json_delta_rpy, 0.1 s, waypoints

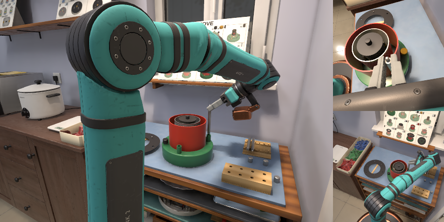R 599 60 220, -16 77 -62, 98 21 0, 11. Camera -87 -268 449, 73 61 -31, 63 -78 -3

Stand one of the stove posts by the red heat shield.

{"arm": {"position": {"x": -0.2, "y": 0.5, "z": -10.1}, "grip": 0.00}}
